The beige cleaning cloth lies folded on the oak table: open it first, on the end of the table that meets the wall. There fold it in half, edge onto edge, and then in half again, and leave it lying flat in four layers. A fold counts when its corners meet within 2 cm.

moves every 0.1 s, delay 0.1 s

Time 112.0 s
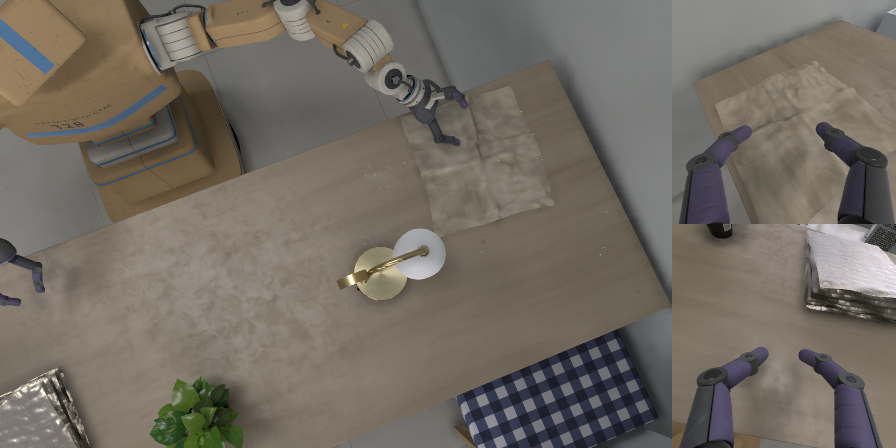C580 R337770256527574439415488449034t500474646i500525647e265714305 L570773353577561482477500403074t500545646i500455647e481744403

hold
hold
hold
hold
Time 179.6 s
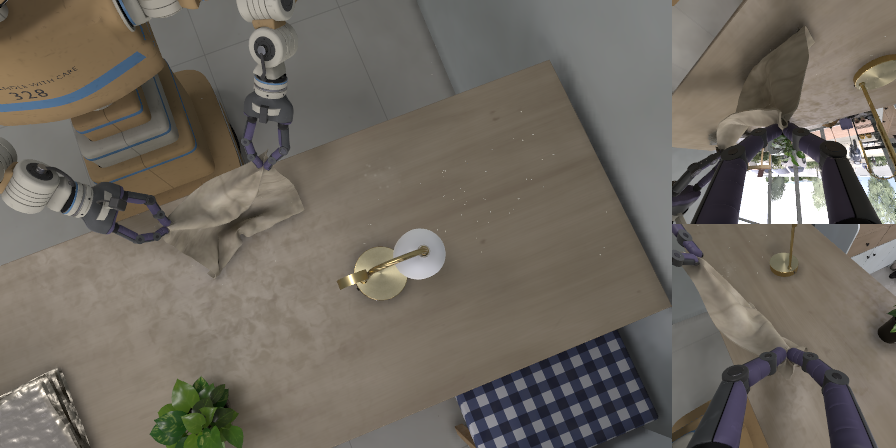C580 R415740290567573485478499402000t500495647i500511647e311685312 L465740320483571432597499474000t500507647i500490648e481717414

R494472511499505495500 L502472500493504502500
R495474510498505496500 L501474500494503502500
R495473510498505496500 L501473500494503501500e498493501
R495473510499505495500 L501473501494504501500e497490502
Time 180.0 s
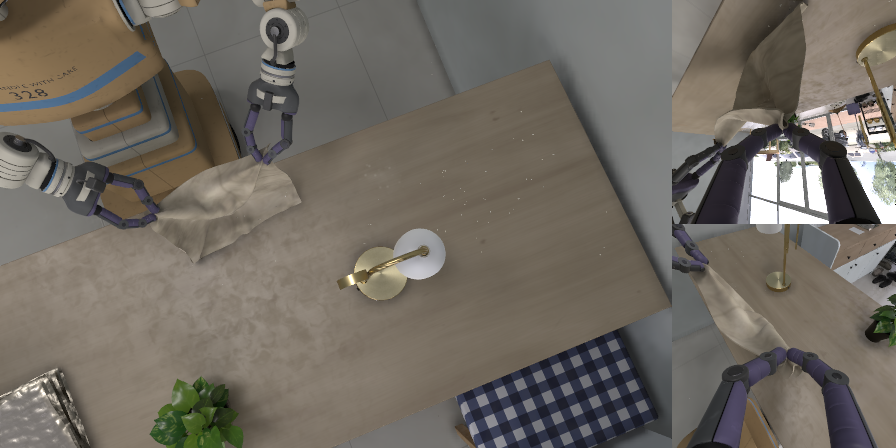C580 R413729294570567478470499404000t500495647i500511647e307679316 L466729320477564426595499470000t500507647i500490648e480715415

R495473510499504495500 L500473501494504502500e497490502
R495474509498504496500 L500474500494503502500e498493499
R495475509498504496500 L501475500494503501500
R497484506499503497500 L500484500496502501500
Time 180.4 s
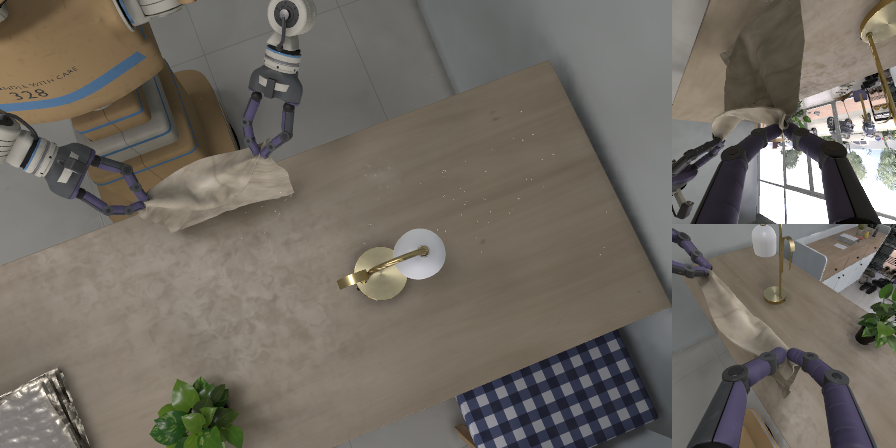C580 R412719298573562472465499406000t500495647i500511647e304675320 L467719320472557423593498465000t500507647i500490648e479712415

L499492500
hold
R498499501
hold
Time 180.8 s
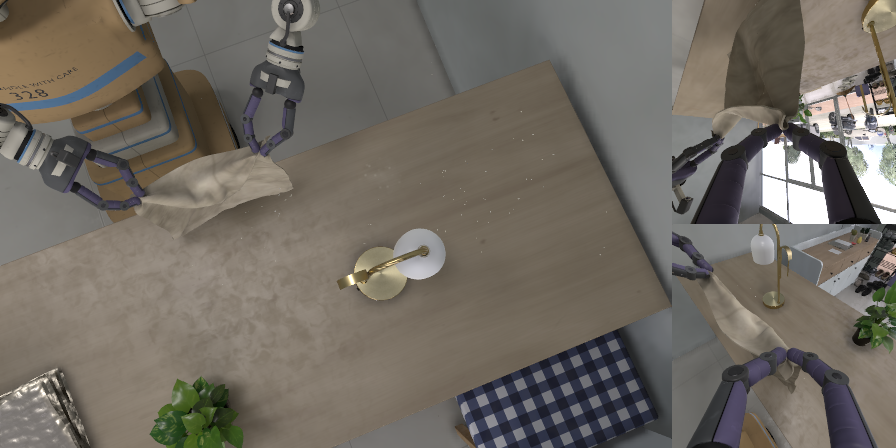C580 R412717298573561471464500407000t500495647i500511647e304674321 L467717320471556422593499464000t500507647i500490648e479712415

hold
R498498501
L498499501
hold
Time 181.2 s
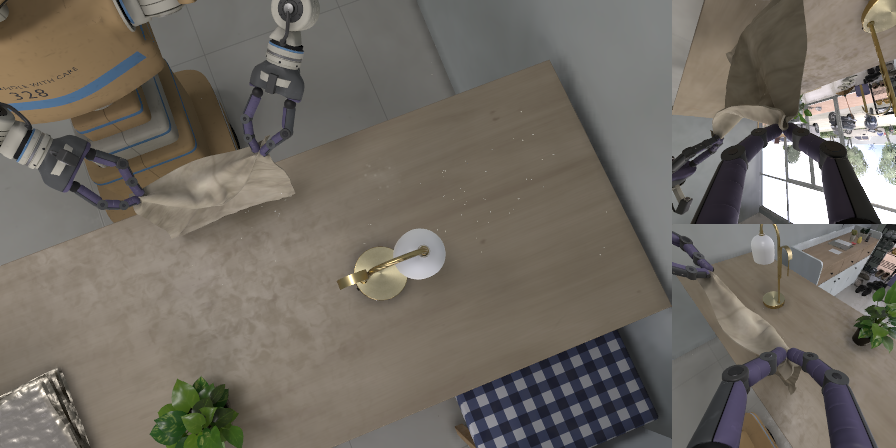C580 R412717298573561471464500407000t500495647i500511647e303674321 L467717320471556422593499464000t500507647i500490648e479712415

hold
hold
hold
L498498501
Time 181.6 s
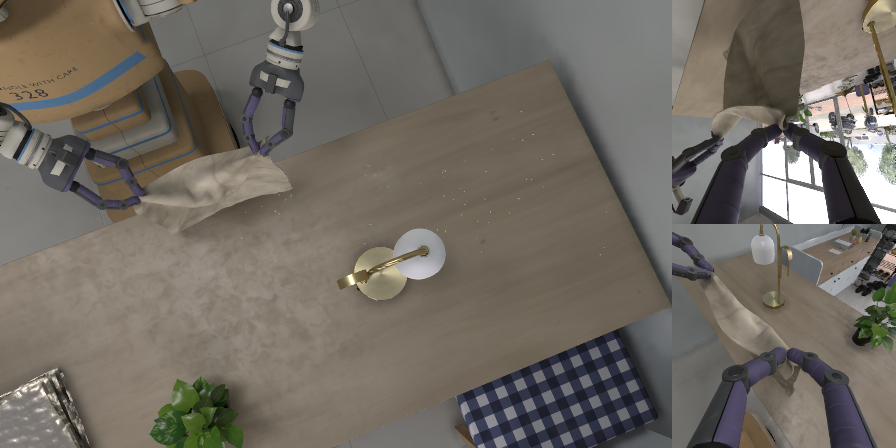C580 R412717298573561471464500407000t500495647i500511647e303674321 L467717320471556422593499464000t500507647i500490648e479712415

hold
hold
hold
hold
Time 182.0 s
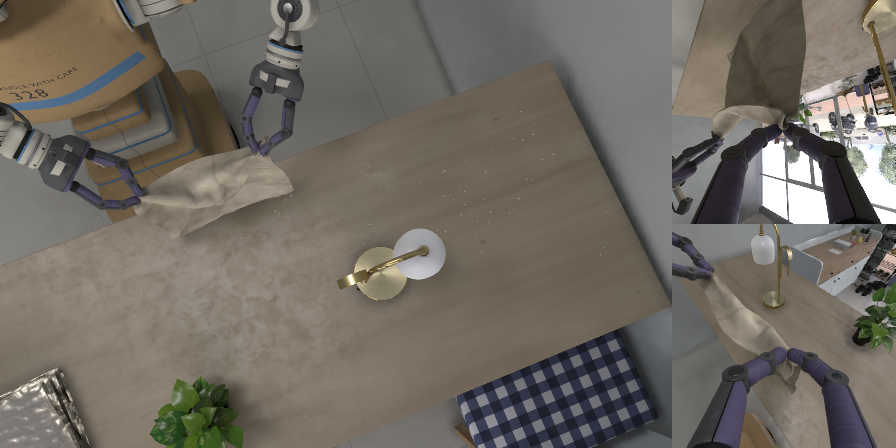C580 R412717298573561471464500407000t500495647i500511647e303674321 L467717320471556422593499464000t500507647i500490648e479712415

hold
hold
hold
hold
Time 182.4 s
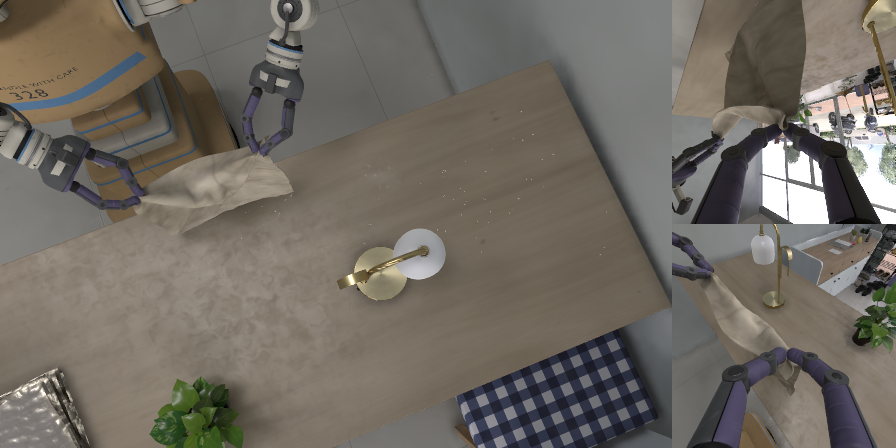C580 R412717298573561471464500407000t500495647i500511647e303674321 L467717320471556422593499464000t500507647i500490648e479712415

hold
hold
hold
hold
